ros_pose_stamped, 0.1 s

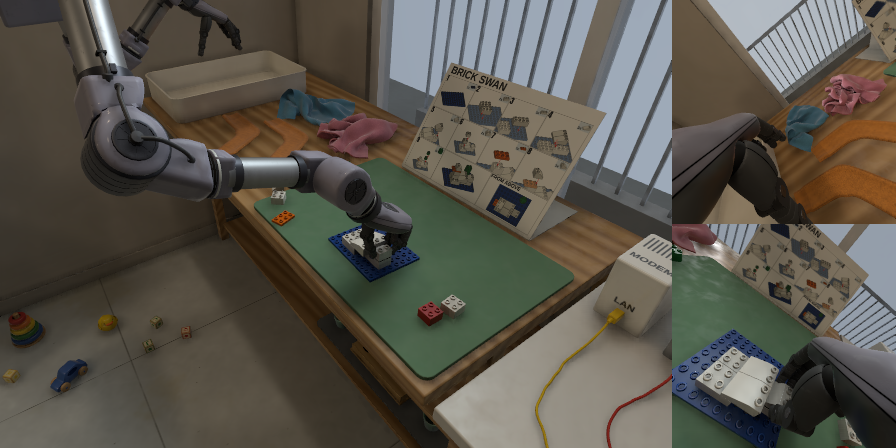R 380 -526 54, 0 1 -100, 100 -5 0, 25, tips 15 26 124, 22 65 125, 5 65 125, -12 43 56, -28 40 51. L 414 279 262, 0 0 -100, -100 0 0, 96, tips 15 12 123, 26 -105 124, 5 -106 125, -16 -106 122, -40 -102 103. Base. Camera -88 -1041 631, 46 66 -60, 82 -57 -1
right_pose: {position: {x: 0.3802, y: -0.5261, z: 0.0541}, orientation: {x: -0.726, y: -0.688, z: -0.002, w: 0.003}}
right_gripper: {position: 0.0248}
right_thumb: {thumb_x: 0.0150, thumb_y: 0.0256, thumb_z: 0.1242}
right_index: {index_x: 0.0221, index_y: 0.0653, index_z: 0.1253}
right_middle: {middle_x: 0.0050, middle_y: 0.0655, middle_z: 0.1246}
right_ring: {ring_x: -0.0118, ring_y: 0.0428, ring_z: 0.0562}
right_little: {little_x: -0.0277, little_y: 0.0402, little_z: 0.0513}
left_pose: {position: {x: 0.4143, y: 0.2788, z: 0.2618}, orientation: {x: 0.708, y: -0.706, z: 0.000, w: 0.001}}
left_gripper: {position: 0.0960}
left_thumb: {thumb_x: 0.0150, thumb_y: 0.0120, thumb_z: 0.1231}
left_index: {index_x: 0.0259, index_y: -0.1055, index_z: 0.1244}
left_middle: {middle_x: 0.0050, middle_y: -0.1063, middle_z: 0.1253}
left_ring: {ring_x: -0.0161, ring_y: -0.1063, ring_z: 0.1217}
left_little: {little_x: -0.0397, little_y: -0.1021, little_z: 0.1032}
base: {forward: 0.0000, left: 0.0000, turn_left: 0.000}

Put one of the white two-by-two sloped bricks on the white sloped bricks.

right_pose: {position: {x: 0.3789, y: -0.5253, z: 0.0476}, orientation: {x: -0.726, y: -0.688, z: 0.000, w: 0.003}}
right_gripper: {position: 0.0098}
right_thumb: {thumb_x: 0.0218, thumb_y: 0.0692, thumb_z: 0.1032}
right_index: {index_x: 0.0201, index_y: 0.0416, index_z: 0.1163}
right_middle: {middle_x: 0.0050, middle_y: 0.0448, middle_z: 0.1148}
right_ring: {ring_x: -0.0117, ring_y: 0.0429, ring_z: 0.0562}
right_little: {little_x: -0.0276, little_y: 0.0403, little_z: 0.0513}
left_pose: {position: {x: 0.4144, y: 0.2794, z: 0.2621}, orientation: {x: 0.708, y: -0.706, z: 0.000, w: 0.000}}
left_index: {index_x: 0.0259, index_y: -0.1054, index_z: 0.1244}
left_middle: {middle_x: 0.0050, middle_y: -0.1062, middle_z: 0.1253}
left_little: {little_x: -0.0397, little_y: -0.1020, little_z: 0.1032}
base: {forward: 0.0000, left: -0.0001, turn_left: 0.000}
